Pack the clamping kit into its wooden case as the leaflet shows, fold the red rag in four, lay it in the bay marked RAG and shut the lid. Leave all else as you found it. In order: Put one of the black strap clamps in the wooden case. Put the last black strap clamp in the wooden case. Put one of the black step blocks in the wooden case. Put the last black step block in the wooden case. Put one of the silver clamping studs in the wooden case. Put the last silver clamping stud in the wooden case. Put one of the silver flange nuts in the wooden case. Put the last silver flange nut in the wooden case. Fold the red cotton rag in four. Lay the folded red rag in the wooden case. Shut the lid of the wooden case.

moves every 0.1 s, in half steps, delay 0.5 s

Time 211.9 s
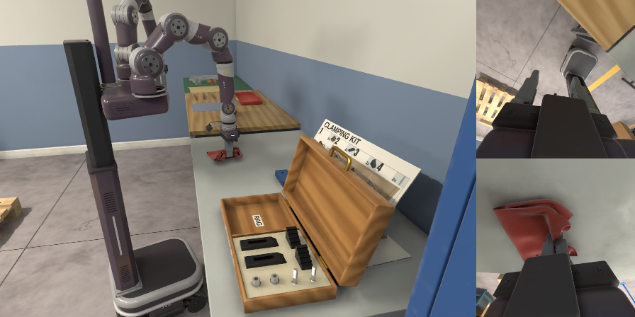C525 R489641570499600502538502408007e480516562 L393587683500600500559500419065e385471647

hold
hold
R499468504
R496438510
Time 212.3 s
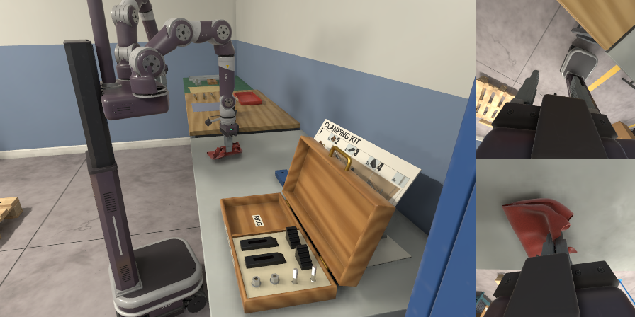C525 R489637571500600500538500408007e482512565 L393587683500600500559500419065e385471647

R495434514
R492446515
R492452515
R496452526
R495450541499498499500
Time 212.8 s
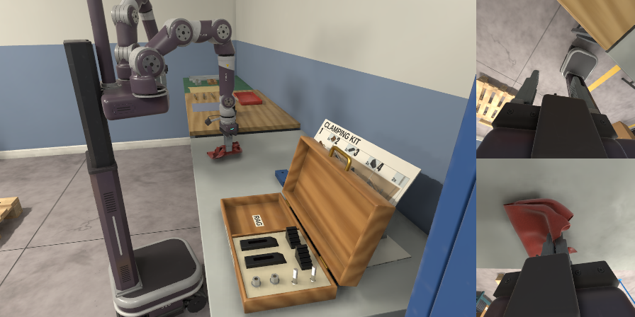C525 R489633571500600500538500407007e481506566 L393587683500600500559500419065e385471647

R494452557499496499500
R492456566500496500500
R492460571501496501500
R494464573501496501500
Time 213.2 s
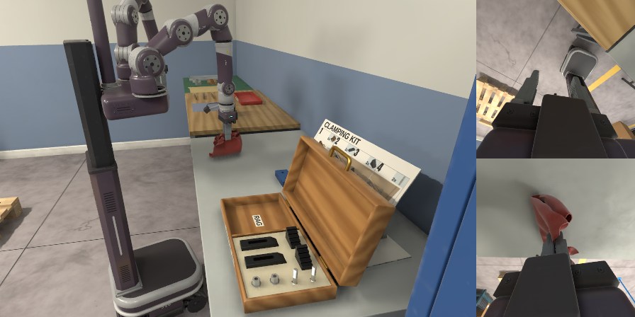C525 R487622575500600500538500407007e477496567 L393587683500600500559500419065e385471647

R494464570500496500500
R492462571500494500500
R492462571
R494462573501496501500
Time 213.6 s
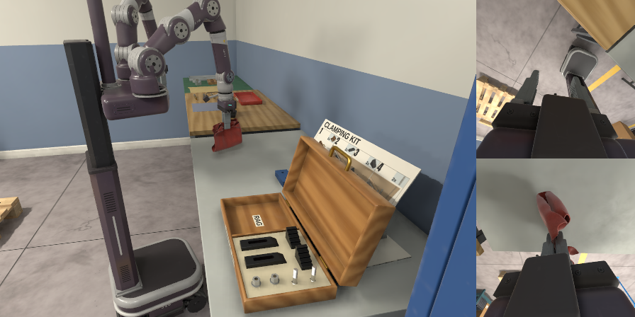C525 R486612588500600500540500408007e468490572 L393587683500600500559500419065e385471647

R494474548
R498488520501498501500
hold
hold
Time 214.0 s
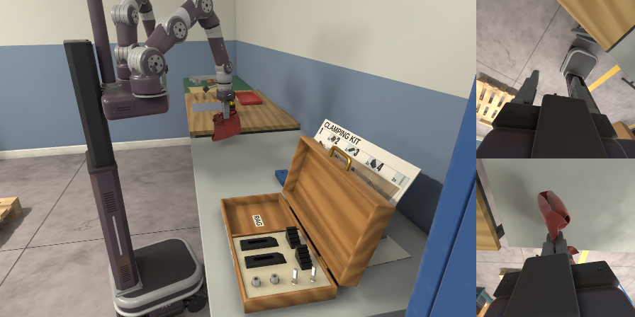C525 R485604603500600499543499410007e462488577 L393587683500600500559500419065e385471647

hold
hold
hold
hold
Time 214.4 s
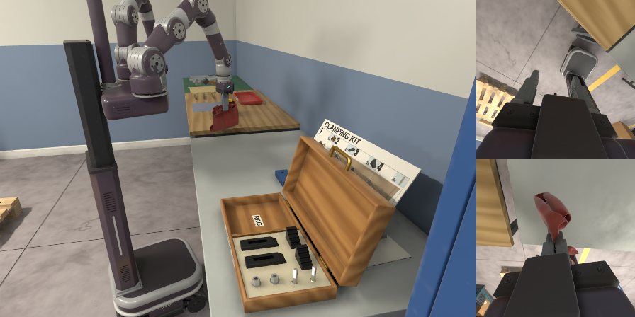C525 R484600612500600499545500410007e460488579 L393587683500600500559500419065e385471647

hold
hold
hold
hold
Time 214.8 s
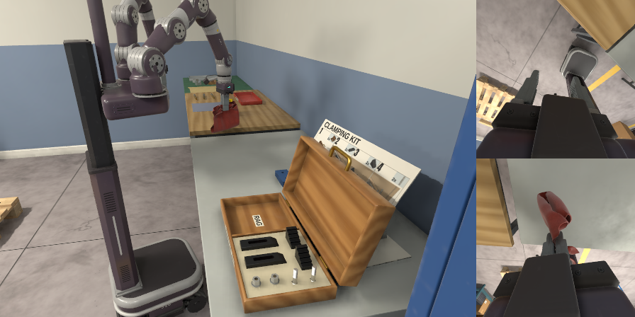C525 R484600612500600500545500410007e460488579 L393587683500600500559500419065e385471647

hold
hold
B499496499
B498489496
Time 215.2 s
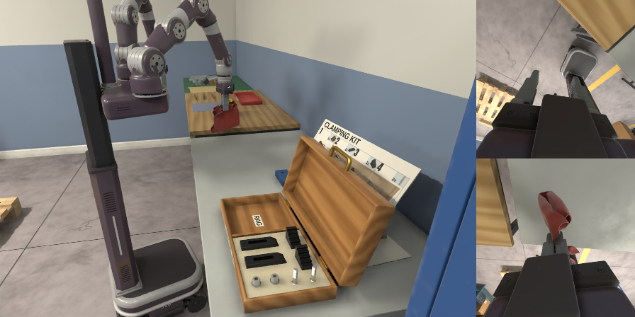C525 R484600612500600500545500410007e460488579 L393587683500600500559500419065e385471647

B496481493
B493472490
B491463487
B490456484
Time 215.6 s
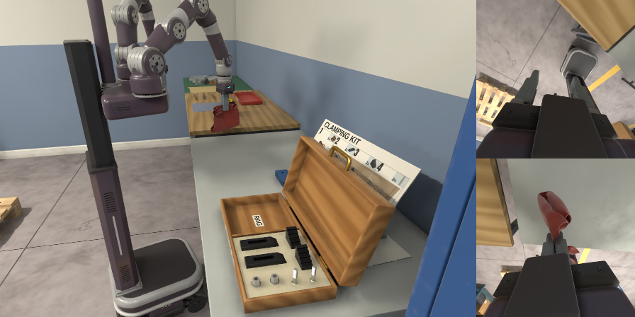C525 R484600612500600500545500410007e460488578 L393587683500600500559500419065e385471647

B488450481
B486443479
B485439477
B484435476
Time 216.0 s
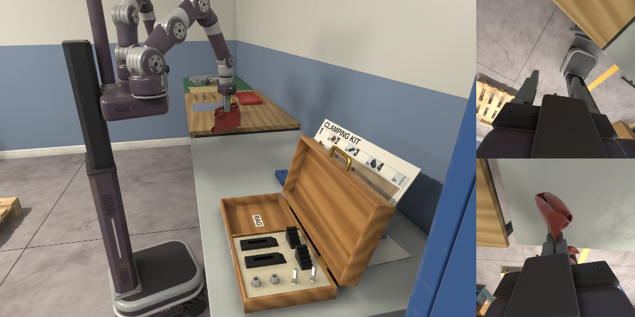C525 R487600601500600499543500409007e463488565 L398588674500600500557499418065e390471635

B483431474
B483429474
B483429474
B483429474
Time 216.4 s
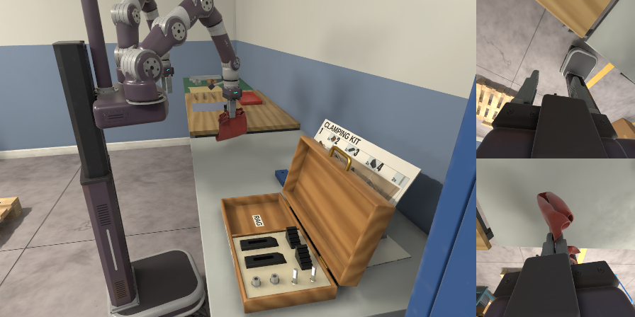C525 R494600573500600500537500407007e468488538 L409588651500600500553500415065e399471612

B483431474
B483433475
B484436476
B486441478
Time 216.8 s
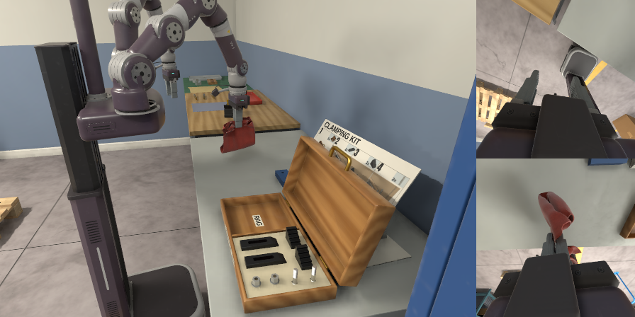C525 R502600531500600500530500404007e472488502 L423587615500600500545500411065e409471582

B487446480
B489452482
B490459485
B492467488
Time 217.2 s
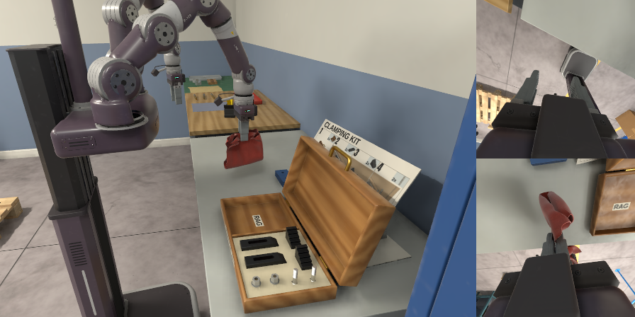C525 R505600498499600500523500403007e474488468 L432587588500600500540500408065e417471552

B494475491
B497484494
B498492497
hold
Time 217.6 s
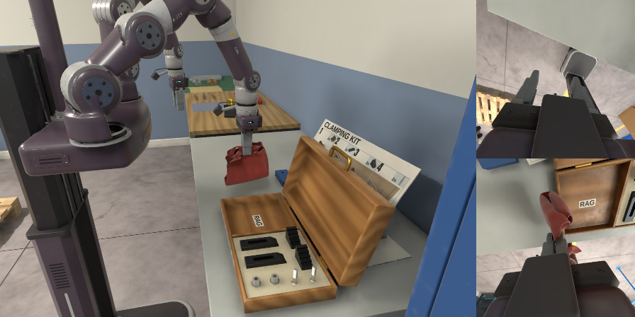C525 R506600469499600500518500402007e473488443 L438587563500600500534500406065e421471529

hold
hold
hold
R497498494
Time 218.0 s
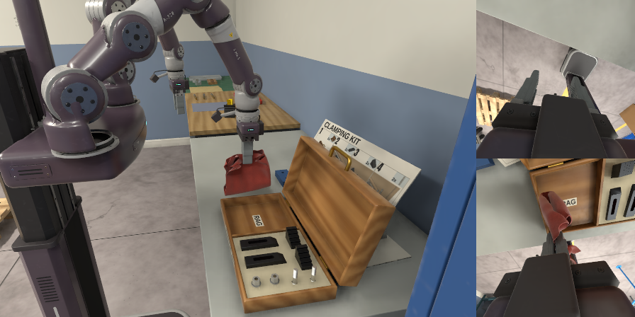C525 R506600457500600500515500401007e473488433 L440587552500600500532500405065e422471521

hold
hold
hold
hold
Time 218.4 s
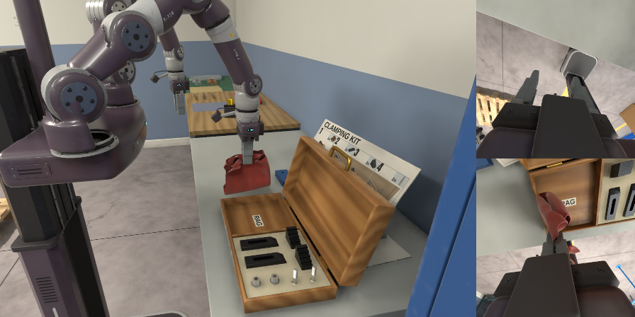C525 R506600458500600500515500401007e473488433 L440588553500600500532500405065e422471521

hold
hold
R503526500
R507554504
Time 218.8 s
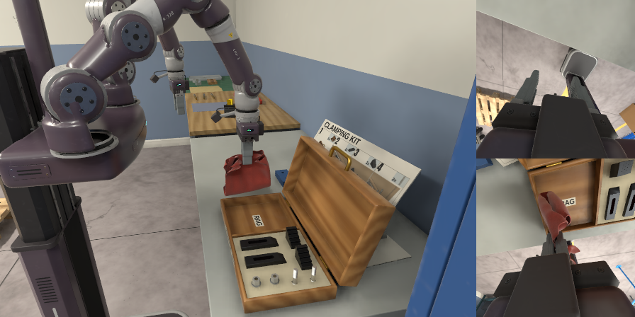C525 R505600457500600500515500401007e473488433 L440587552500600500532500405065e422471521

R507568504501498499500
R504568501
R500566494
R498562487
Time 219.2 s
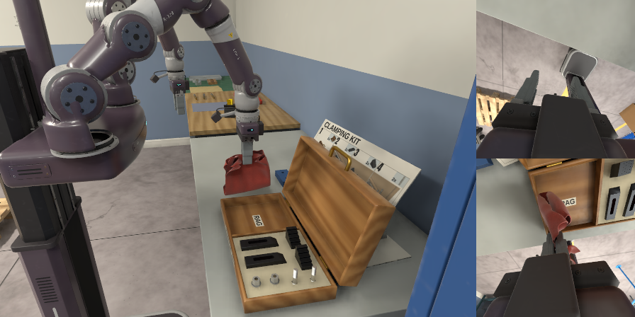C525 R506601457500600500515500401007e474490434 L440587553500600500532500405065e422471521

R499552480
R501542472
R504536466
R505534459
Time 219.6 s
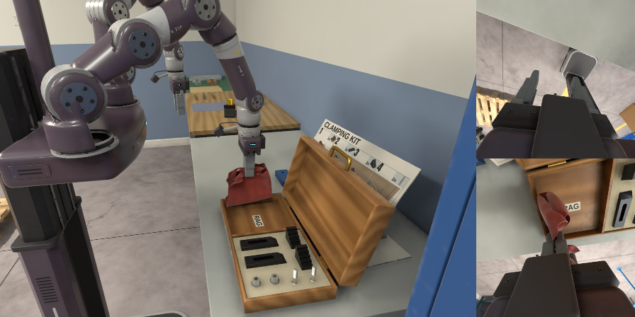C525 R507615458500600500516500401007e479500437 L440588553500600500532500405065e422471521

R503532457
R503530457
R503530457
R505532459
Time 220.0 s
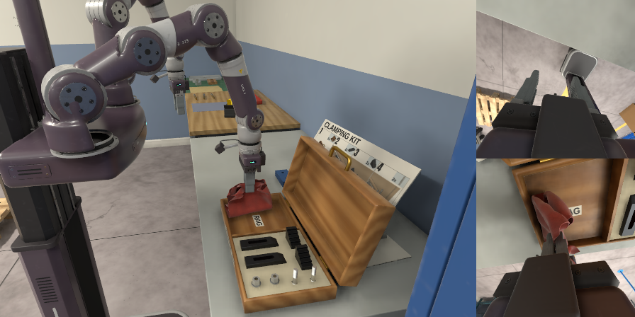C525 R508625454500600500516500401007e483508436 L440587553500600500532500405065e422471521

R504532460
R502528462
R502518474
hold
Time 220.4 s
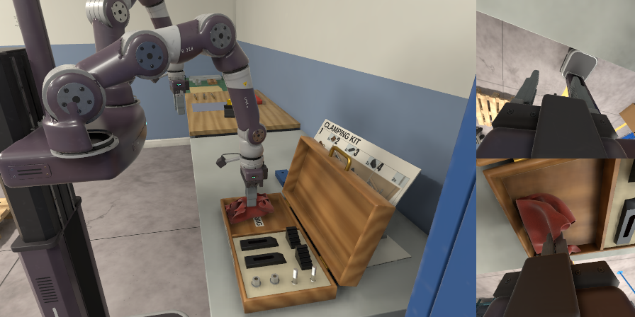C525 R509632446500600500516500401007e487513432 L440587553500600500532500405065e422471521

hold
hold
R499498499500500500538
hold
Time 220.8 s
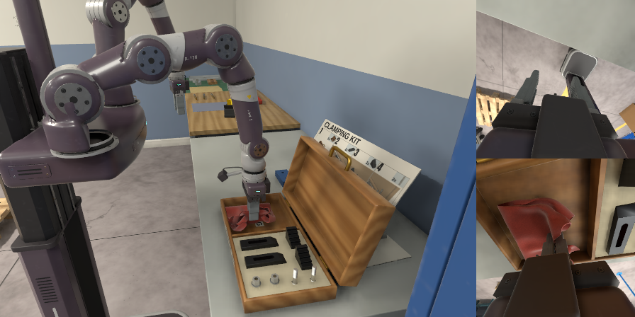C525 R510639438500600500516500401007e490517428 L440587553500600500532500405065e422471521

hold
hold
hold
hold
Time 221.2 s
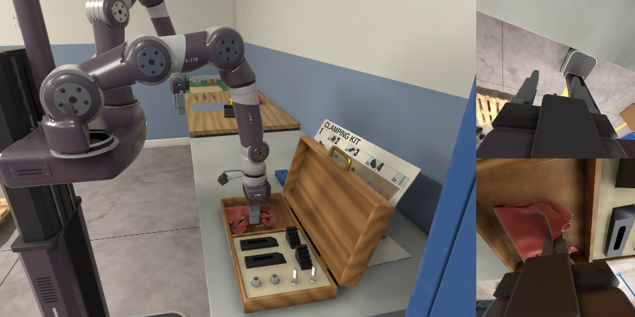C525 R510639438500600500516500401007e490517428 L440587553500600500532500405065e422471521

hold
R501456499
R503412500
R508394510
R511396518
R517398523
